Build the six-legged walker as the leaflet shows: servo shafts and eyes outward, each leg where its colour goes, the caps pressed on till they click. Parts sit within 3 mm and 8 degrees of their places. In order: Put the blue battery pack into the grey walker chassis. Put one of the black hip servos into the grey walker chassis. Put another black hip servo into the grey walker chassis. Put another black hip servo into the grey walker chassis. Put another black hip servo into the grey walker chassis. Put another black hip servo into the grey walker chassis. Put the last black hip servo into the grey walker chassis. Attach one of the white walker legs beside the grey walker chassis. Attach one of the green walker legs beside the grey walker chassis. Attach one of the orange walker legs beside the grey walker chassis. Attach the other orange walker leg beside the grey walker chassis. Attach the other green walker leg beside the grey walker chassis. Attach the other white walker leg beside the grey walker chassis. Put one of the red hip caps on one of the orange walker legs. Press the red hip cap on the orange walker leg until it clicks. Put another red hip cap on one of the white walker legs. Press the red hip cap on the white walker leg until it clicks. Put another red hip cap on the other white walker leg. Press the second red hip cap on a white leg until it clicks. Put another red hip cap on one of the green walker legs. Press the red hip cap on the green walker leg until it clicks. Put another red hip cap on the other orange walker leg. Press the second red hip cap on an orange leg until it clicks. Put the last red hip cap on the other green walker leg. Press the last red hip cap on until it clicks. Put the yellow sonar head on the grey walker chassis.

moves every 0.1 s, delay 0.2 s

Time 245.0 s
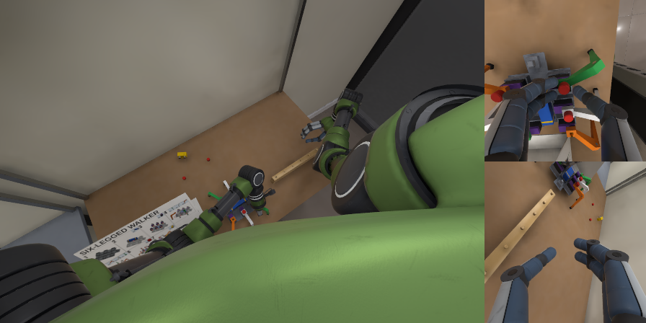C568 R576706371423559475436427524027t500478646i512521647m488522647e570641314 L515729295500600501536500407022t500520646i512481646m488481647e454653246

Lt500494500i500505500m500505500
Lt500499500i500505500m500505500
Li500505500m500505500
Lt500496498i500501499m500502499
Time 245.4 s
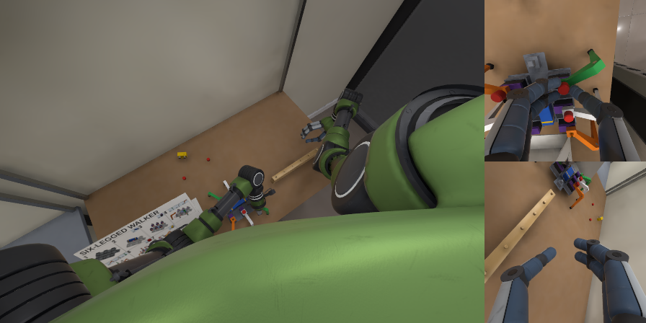C568 R576706371423559475436427524027t500478646i512521647m488522647e570641314 L515729295500600501536500407010t500514646i512486647m488486647e454653246

Lt500491497i500502499m500503499
Lt500488496i500504498m500504498
Li500506497m500506497
Li500507497
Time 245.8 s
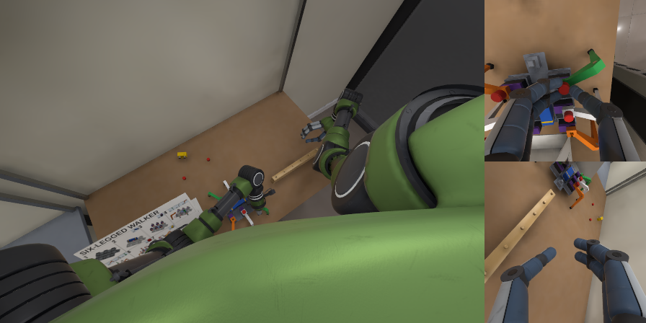C568 R576706371423559475436427524027t500478646i512521647m488522647e570641314 L515729295500600501536500407008t500512645i512487647m488487647e454653246

L499499499t500492497m500507497
L500498499
hold
L500498499
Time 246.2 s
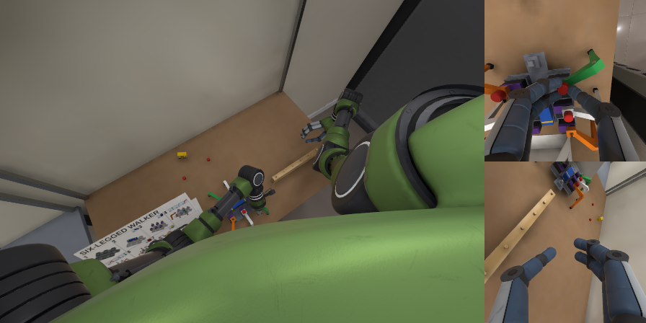C568 R576706371423559475436427524027t500478646i512521647m488522647e570641314 L515729295500600501536500407007t500512645i512487646m488487647e454653246

hold
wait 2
L499501499
Lt500494497i500505498m500505498
L499501499t500498499i500502499m500502499
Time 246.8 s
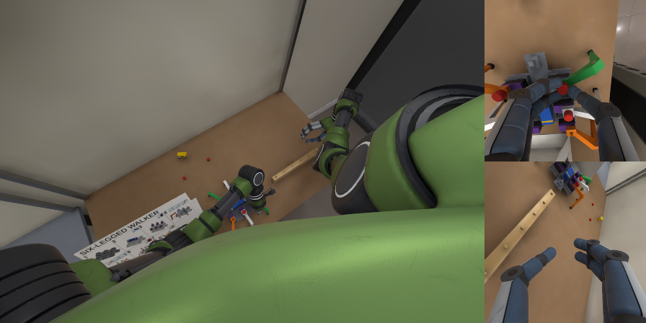C568 R576706371423559475436427524027t500478646i512521647m488522647e570641314 L515728295500600501536500407007t500512645i512487646m488487647e454653246

Lt500501500i500499500m500499500
Lt500502500i500498500m500498500
Lt500503500i500497500m500497500
Lt500504500i500496500m500495500
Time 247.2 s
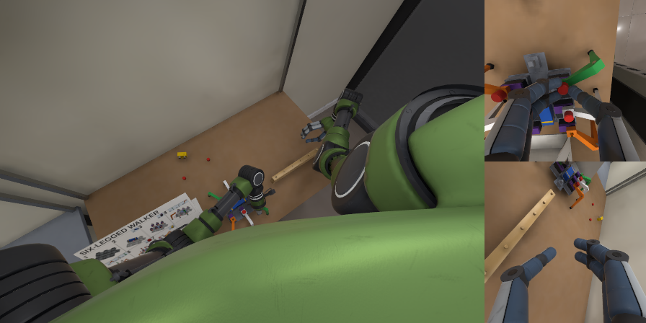C568 R576706371423559475436427524027t500478646i512521647m488522647e570641314 L515729295500600501536500407010t500513646i512486646m488486647e454653246

Lt500506500i500495500m500495500
Li500498500m500497500
Li500499500
Lt500501500
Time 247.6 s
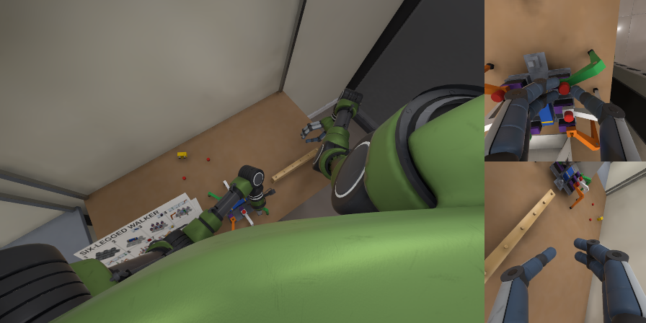C568 R576706371423559475436427524027t500478646i512521647m488522647e570641314 L515729295500600501536500407021t500519646i512481646m488481647e454653246

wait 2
L500497499
L500493499t500502500i500497500m500497500
L499486498
L498479499t500502500m500498500
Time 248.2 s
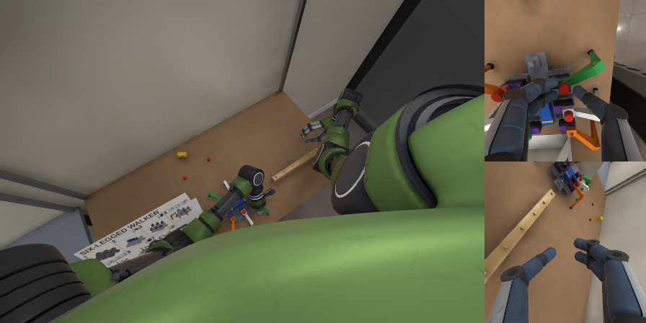C568 R576706371423559475436427524027t500478646i512521647m488522647e570641314 L515728295500600501536500407023t500521646i512481646m488481647e454653246

L493474501501499500500i500499500
L486472506502496500500
L470477513503493500500
L455484521504491500500
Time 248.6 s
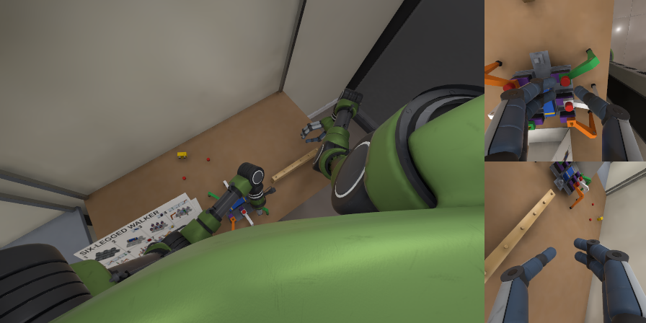C568 R576706371423559475436427524027t500478646i512521647m488522647e570641314 L512719296501600502539502408027t500523646i512478646m488479647e452654244

L442493527505489501500
L435499530506489501500
L432504532506489502500
L430507532506489502500
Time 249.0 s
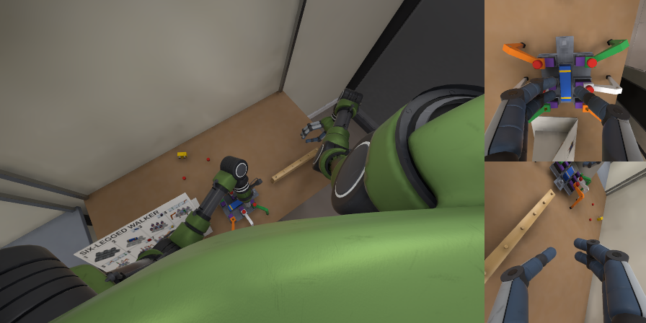C568 R576706371423559475436427524027t500478646i512521647m488522647e570641314 L492716306500600508550507414027t500523646i512478646m488479647e447654239

L430509532506489502500
L430511531505490502500
L430513530504491502500
L429514529503492503500
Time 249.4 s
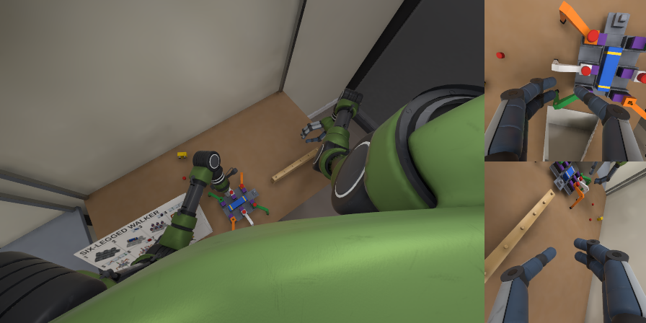C568 R576706371423559475436427524027t500478646i512521647m488522647e570641314 L471719316498599513559512420027t500523646i512478646m488479647e445654238

L429515527501493502500
L428516525500493502500
L428519524498495501500
L430521522496496500500
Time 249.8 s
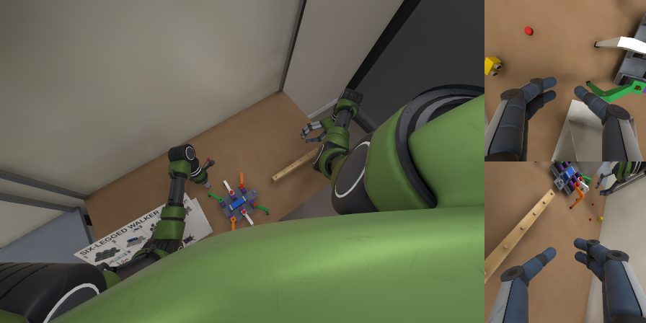C568 R576706371423559475436427524027t500478646i512521647m488522647e570641314 L447724325495599514566514426027t500523646i512478646m488479647e444654245

L441524518493499498500
L455524512491501497500
L472522506492503497500
L485518502493503497500
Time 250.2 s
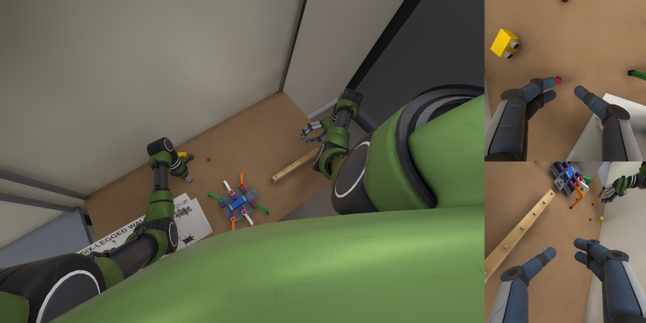C568 R576706371424559475436427524027t500478646i512521647m488522647e570641313 L426733331497600507568507427027t500523646i512478646m488479647e437650260

L494517500
L498516499
L500513498
L500509499
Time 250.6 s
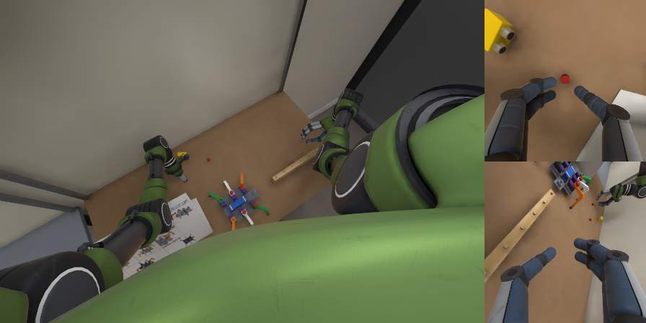C568 R576706371424559475436427524027t500478646i512521647m488522647e570641313 L422739332500600500566500425027t500523646i512478646m488479647e433647270

hold
L499502499
hold
hold
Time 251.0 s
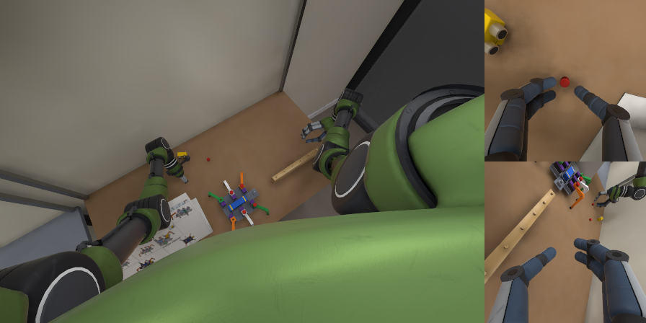C568 R576706371423559475436427524027t500478646i512521647m488522647e570641313 L422742332500600500566500425027t500523646i512478646m488479647e433646271

hold
L500503499
L500506498
L500510498
L500511498
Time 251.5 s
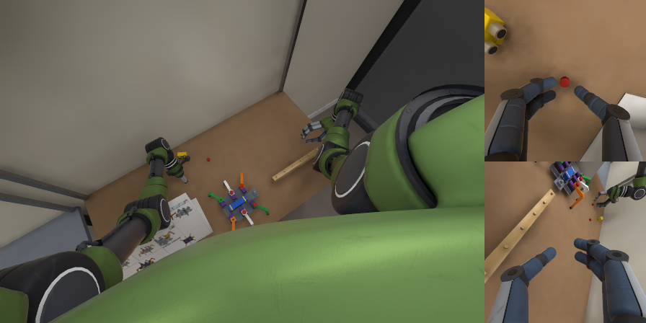C568 R576706371423559475436427524027t500478646i512521647m488522647e570641313 L422743332500600500566500425027t500523646i512478646m488479647e433646272

L500511499
L500509499500499500500t500495500i500504500m500504500
L499506499i500505500m500505500
L499505498t500495500m500505500
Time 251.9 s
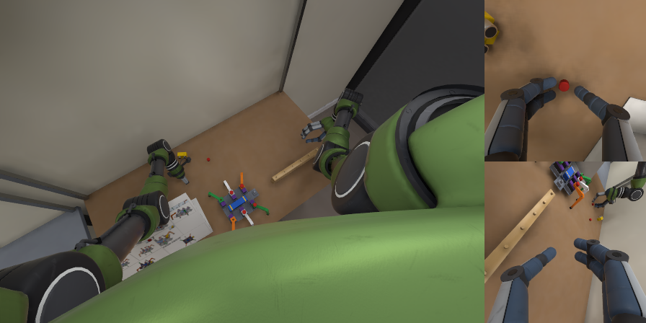C568 R576706371423559475436427524027t500478646i512521647m488522647e570641313 L423746332500600500567500425027t500522646i512478646m488479647e432644275

Lt500495500i500505500m500505500
Lt500495500i500505500m500505500
Lt500495500i500505500m500505500
Lt500495500i500505500m500505500
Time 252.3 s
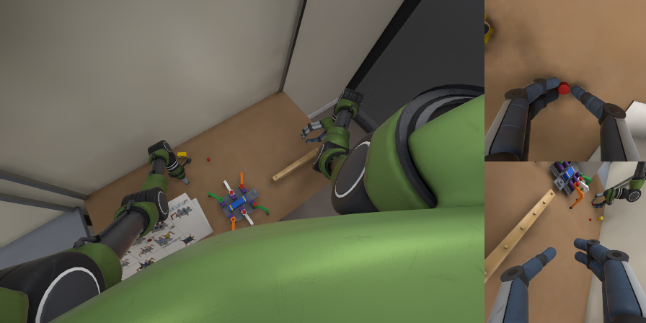C568 R576706371423559475436427524027t500478646i512521647m488522647e570641313 L422748332500600500567500426015t500517646i512484647m488485647e431643276

Lt500499500i500505500m500506500
Lt500496498i500502499m500502499
L499498500t500493497i500504498m500504498
L500495499t500489495i500505497m500505497
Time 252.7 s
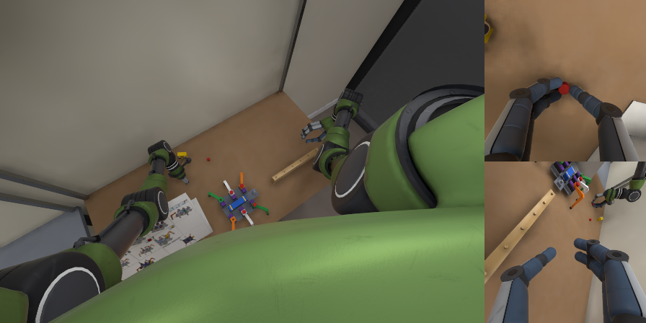C568 R576706371423559475436427524027t500478646i512521647m488522647e570641314 L422748332500600500567500426010t500515646i512488647m488488648e431643276

L500487499t500491496m500506497
L500480498t500491497i500507497m500507497
L503475497500498501500
L508472496500496503500
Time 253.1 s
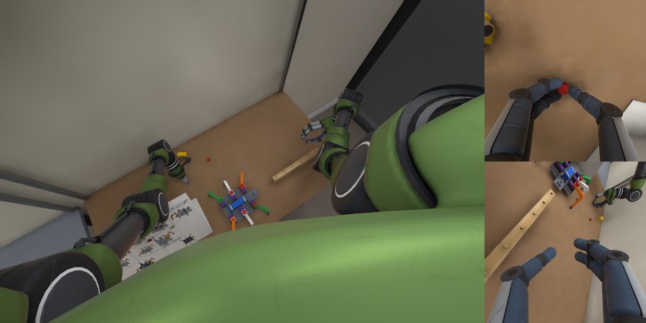C568 R576706371424559475436427524027t500478646i512521647m488522647e570641313 L423745332500600500567500426008t500512645i512487646m488488647e432645273

L519468492502493505500
L531465487503491507500
L546464478505490507500
L556465470505490506500
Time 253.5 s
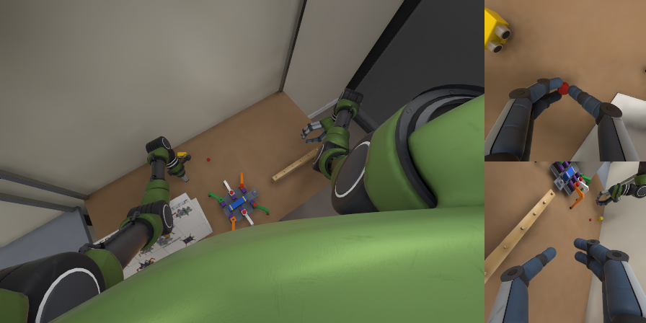C568 R576706371423559475436427524027t500478646i512521647m488522647e570641313 L428734330495600502572505431007t500512645i512487646m488488647e438650261

L561466462505492504500
L561468458503495502500
L559472454501498499500
L557477450500500497500
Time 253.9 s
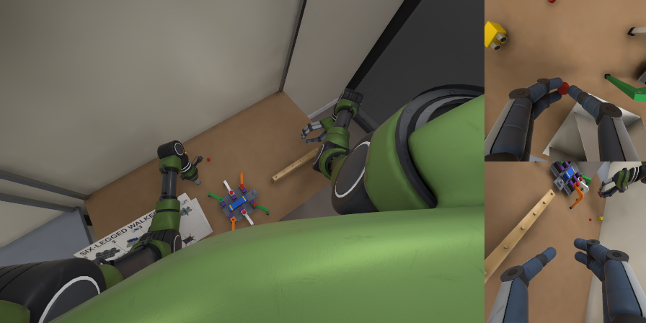C568 R576706371423559475436427524027t500478646i512521647m488522647e570641313 L445723321488599506577513438007t500512645i512487646m488488647e444654241

L556484446498502495500
L556490443497503494500
L555495441496504494500
L553499441496504494500
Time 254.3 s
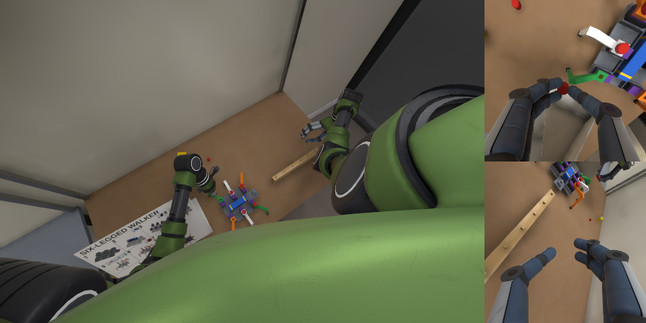C568 R576706371423559474436427524027t500478646i512521647m488522647e570641314 L468715302491599506577511438007t500512645i512487646m488489646e443654225

L548505445497504494500
L541511453497504494500
L530517465497503495500
L519521477
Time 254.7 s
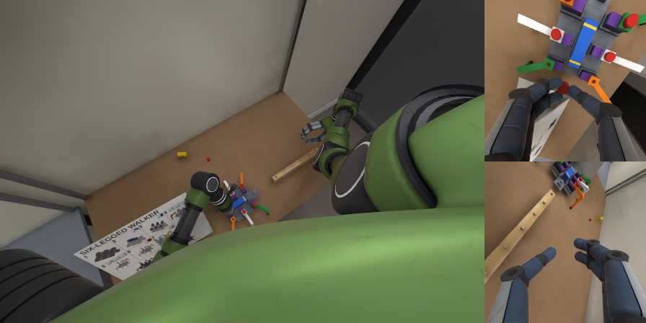C568 R576706371423559475436427524027t500478646i512521647m488522647e570641314 L483716286496600503575505434007t500512645i512487646m488489646e436653217

L509522487
L503520494
L501515497
L500510499500500499500
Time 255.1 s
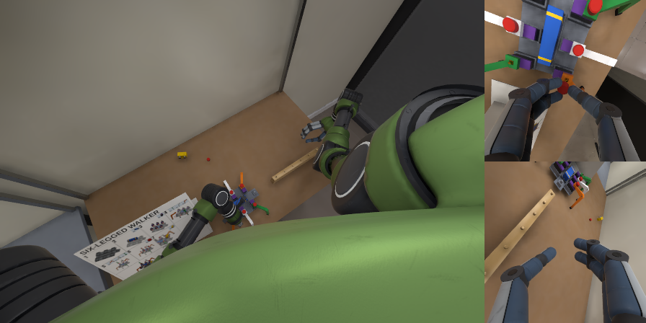C568 R576706371423559475436427524027t500478646i512521647m488522647e570641314 L490723278499600500574501432007t500512645i512487646m488489646e434653217

L500506499
hold
hold
hold
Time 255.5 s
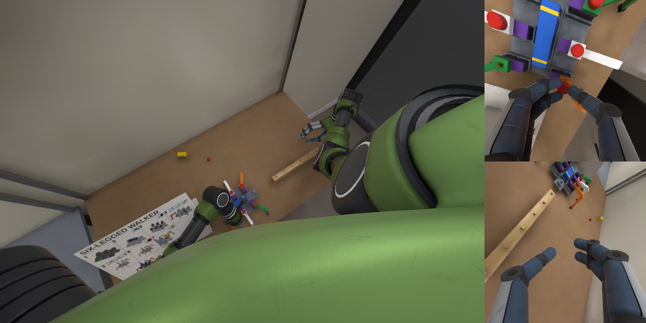C568 R576706371423559475436427524027t500478646i512521647m488522647e570641314 L490726279500600500574500432007t500512645i512487646m488489646e435653217

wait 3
L499502497
L498504495500501500500
L498505495
L498505497i500509497m500504499
L499504499
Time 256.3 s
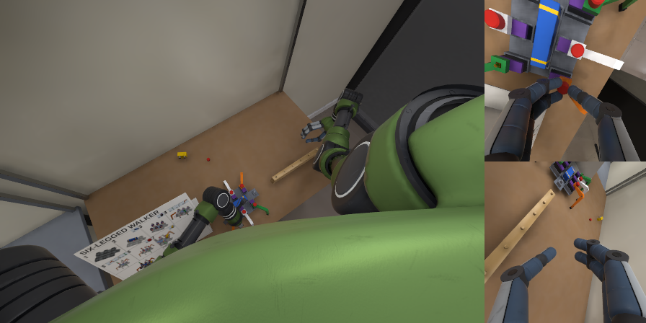C568 R576706371423559475436427524027t500478646i512521647m488522647e570641314 L490727278500600500573500432007t500512645i512487646m488489646e434653217

L499504499
hold
hold
hold
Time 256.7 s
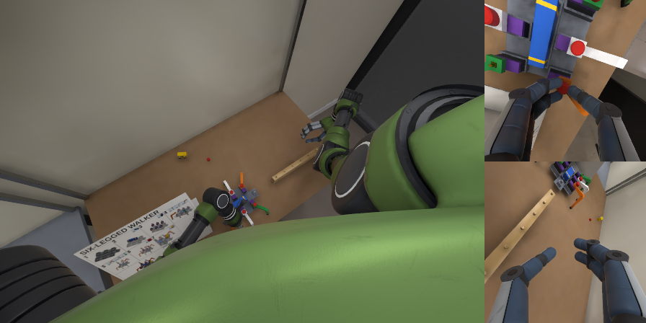C568 R576706371423559475436427524027t500478646i512521647m488522647e570641314 L490729278500600500573500432007t500512645i512487647m488489646e435653217

Lt500496499i500504499m500502499
Lt500501500i500501500m500501500
Lt500501500i500498500m500498500
Lt500502500i500497500m500497500
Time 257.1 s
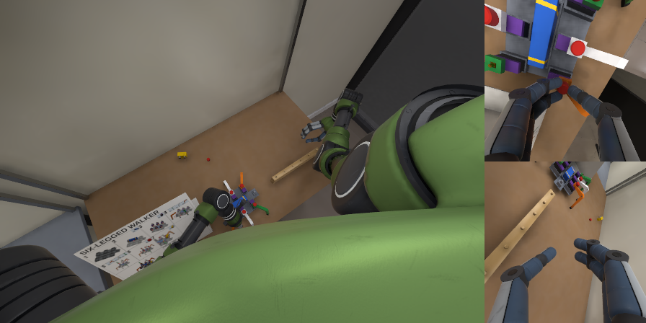C568 R576706371423559475436427524027t500478646i512521647m488522647e570641314 L490729278500600500573500432007t500513645i512487647m488489646e434653217

Lt500503500i500496500m500495500
Lt500506500i500494500m500492500
hold
Li500498500m500496500
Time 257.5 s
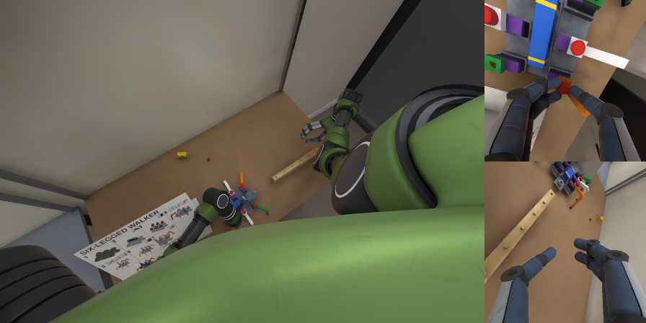C568 R576706371423559475436427524027t500478646i512521647m488522647e570641314 L490729278500600500573500432016t500517646i512483647m488485646e434653217

hold
Li500501500
L500498499
L500495499
L499493500
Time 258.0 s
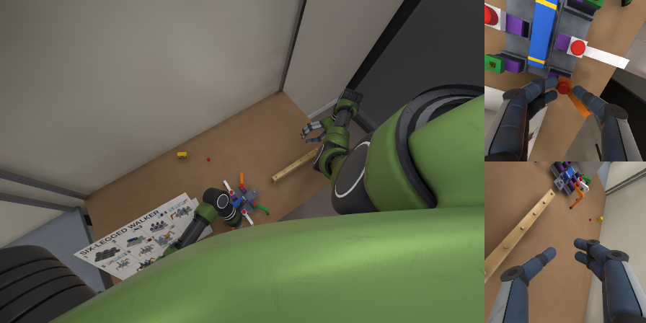C568 R576706371423559475436427524027t500478646i512521647m488522647e570641314 L490729278500600500573500432022t500520646i512481647m488481646e434653217

L497491502500499501500
L496492504t500495500i500505500m500504500
L497492503
Lt500495500i500506500m500504500
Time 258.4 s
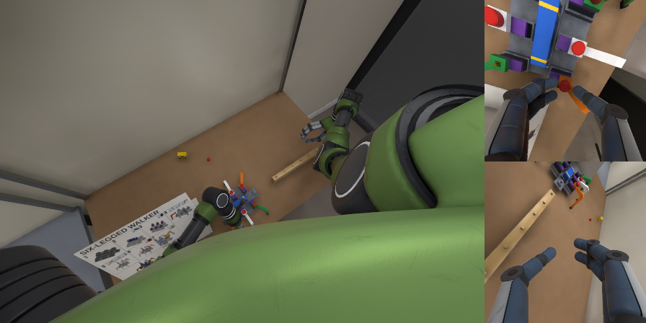C568 R576706371423559475436427524027t500478646i512521647m488522647e570641314 L489726279499600500574501432018t500518646i512483647m488482646e435653217

L500497499t500495500i500506500m500504500
Lt500495500i500506500m500504500
Lt500495500i500506500m500504500
L499501499t500495500i500506500m500504500
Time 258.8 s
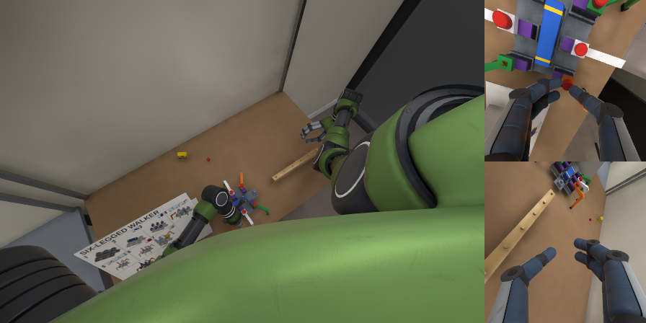C568 R576706371423559475436427524027t500478646i512521647m488522647e570641314 L489725279499600500574501433006t500512646i512489647m488487646e435653217

L499502499t500495500i500506500m500504500
L499503499t500495500m500504500
L499504499m500505500
L499506499m500505500
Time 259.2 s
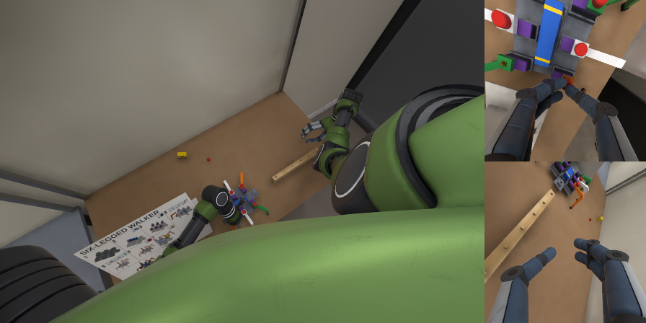C568 R576706371423559475436427524027t500478646i512521647m488522647e570641314 L489726279499600500574501433000t500507646i512495647m488491646e435653217

L499509499t500498499i500502499m500501500
L499512499501500500500t500492497i500507497m500504498
L498514499t500486493i500512494m500509495
L497514500t500480489i500517491m500514492
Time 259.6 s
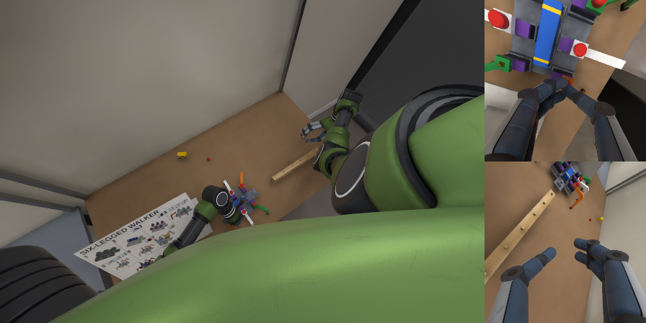C568 R576706371423559475436427524027t500478646i512521647m488522647e570641315 L490726279500600500574500432000t500504644i512495647m488494646e435653218

L497514499t500485493i500516493m500511495
Lt500492497i500511496m500507498
Lt500497500i500508498m500503500
Lt500500501i500505498m500501501
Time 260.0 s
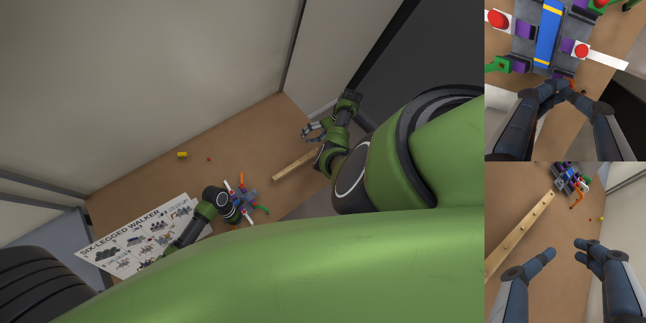C568 R576707371424559475436427524027t500478646i512521647m488522647e570641315 L490727280500600501574501433000t500500642i512497646m488496644e435653218

hold
L498509498i500505498
L498505498
L498500498t500503502i500504498m500501500
L498497499t500510503i500496499m500496500
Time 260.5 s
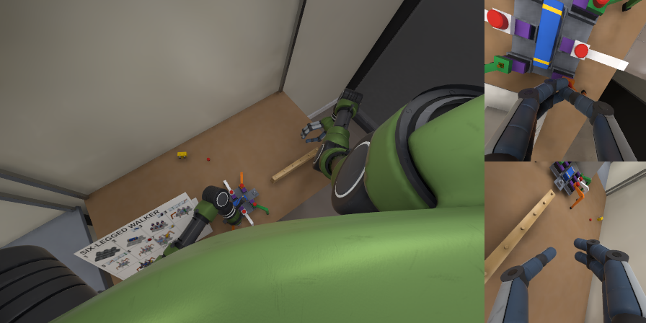C568 R576706371423559475436427524027t500478646i512521647m488522647e570641315 L489727280499600501574501433000t500499641i512496647m488493646e435653218

L499496498t500518504i500488500m500490501
L499497498t500519503i500485500m500488501
hold
hold
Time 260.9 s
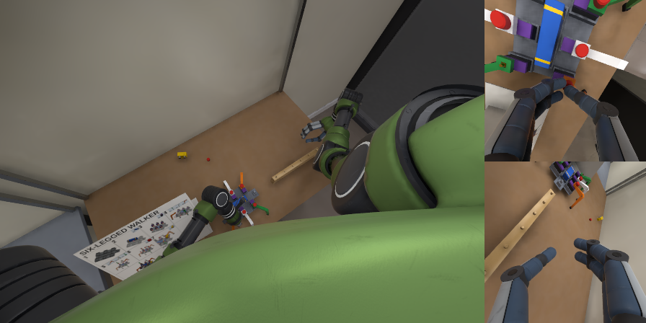C568 R576706371424559475436427524027t500478646i512521647m488522647e570641314 L489726279499600501574501432010t500514645i512487647m488486647e435653217

L501502498t500502500
L502506497
L503508496
L502509497
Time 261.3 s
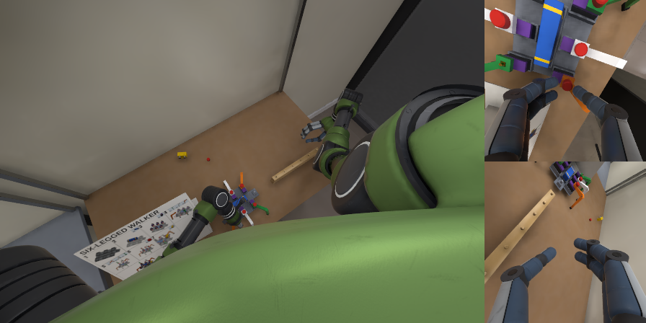C568 R576706371423559475436427524027t500478646i512521647m488522647e570641314 L490727279499600501574501432022t500520646i512481647m488481647e435653217

L501506498
hold
L499501498
hold
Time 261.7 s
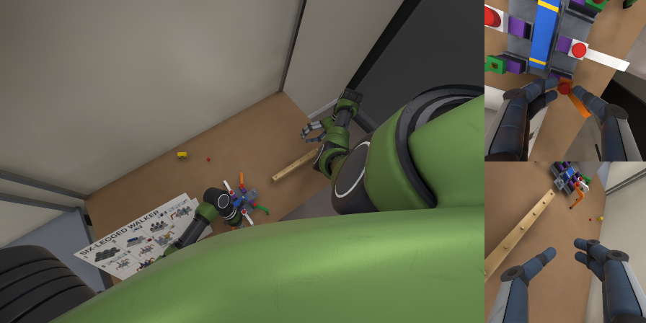C568 R576706371423559475436427524027t500478646i512521647m488522647e570641314 L490729278499600501574501432022t500520646i512481647m488481647e435653218

Lt500495500i500505500m500506500
hold
Lt500495500i500505500m500506500
Lt500495500i500505500m500501500
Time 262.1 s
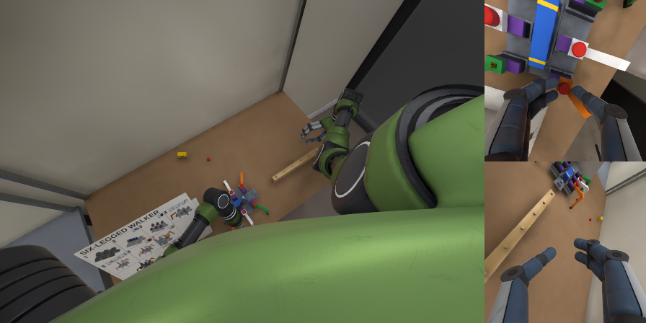C568 R576706371423559475436427524027t500478646i512521647m488522647e570641314 L490729278499600501574501432014t500516646i512485647m488485647e435653217

Lt500499500i500505500
Li500505500
Lt500497499i500501499m500504499
Lt500493497i500503498m500506498
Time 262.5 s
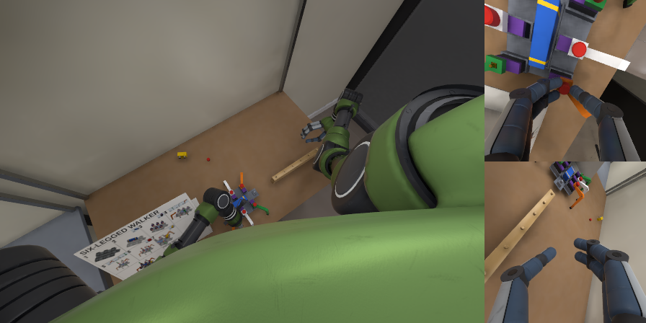C568 R576706371423559475436427524027t500478646i512521647m488522647e570641314 L490729278499600501574501432012t500516646i512488647m488485647e434653217

Lt500491497i500504498m500507498
Lt500492497
Lm500507497
L500498499m500508497
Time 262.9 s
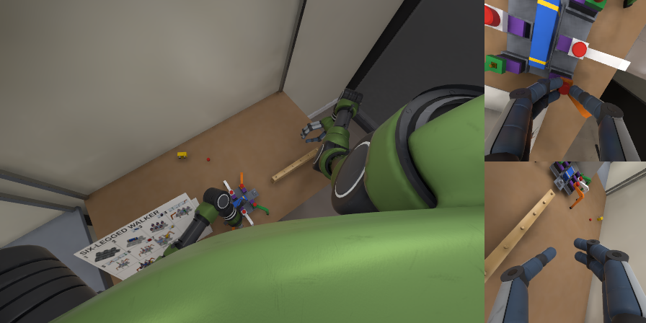C568 R576706371423559475436427524027t500478646i512521647m488522647e570641314 L490729278499600501574501432010t500514645i512488647m488485647e435653217

hold
Lt500495498i500505498m500504499
Lt500494498i500506498
hold
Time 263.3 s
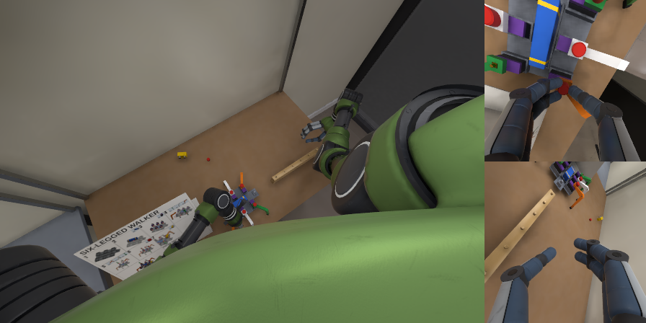C568 R576706371423559475436427524027t500478646i512521647m488522647e570641314 L490729278499600501574501432008t500513645i512487647m488488646e434653217

hold
hold
L499501499
Lt500495498i500505498m500503499
L499501499t500498500i500502500m500501500
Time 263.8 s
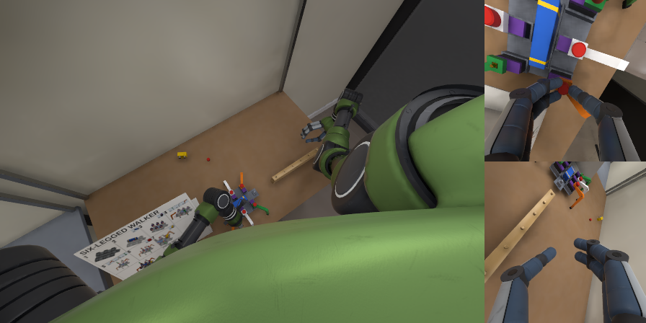C568 R576706371423559475436427524027t500478646i512521647m488522647e570641314 L490729278499600501574501432008t500513645i512487647m488487647e435653217

Lt500501500i500499500m500499500
Lt500502500i500498500m500498500
Lt500503500i500496500m500496500
Lt500504500i500495500m500495500
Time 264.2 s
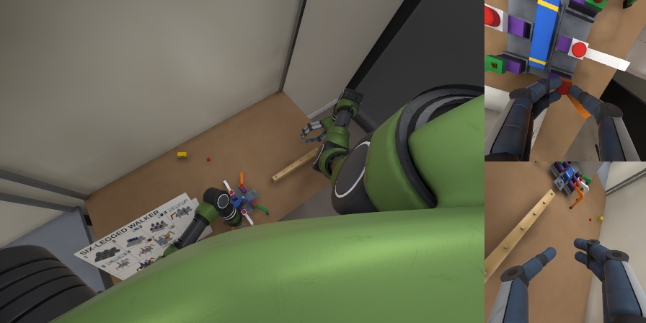C568 R576706371423559475436427524027t500478646i512521647m488522647e570641314 L490729278499600501574501432012t500515646i512486647m488486647e435653217

L500500499t500505500i500495500
Lt500503500m500497500
L500500499
hold
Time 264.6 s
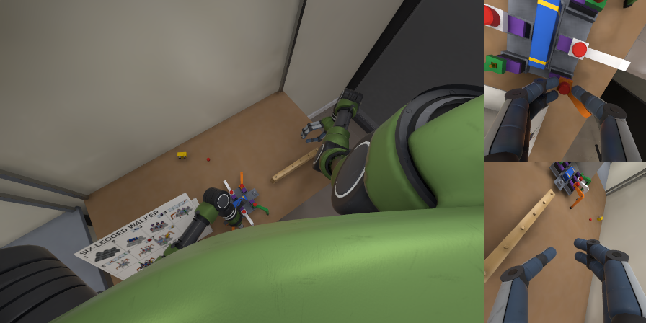C568 R576706371423559475436427524027t500478646i512521647m488522647e570641314 L490729278499600501574501432021t500520646i512481647m488481647e435653217

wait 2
R488502498498508499500 L499497499
R475505498496516498500 L499493499t500504500i500497500m500496500
R458510496494527497500 L499486498t500510500i500491500m500491500
R447511496493534497500 L499480497t500509500
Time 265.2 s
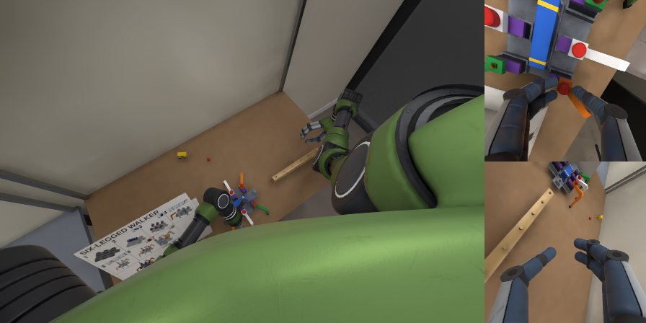C568 R573707371422559479437429531027t500477646i512521647m488522647e568642312 L490728278499600501574501432023t500520646i512480647m488480647e434653217

R438513495491540496500 L496475494499499499500
R433513494489543496500 L492474488499497497500
R431512494486544496500 L483480477499496497500
R430511493484544497500 L474488466499495498500
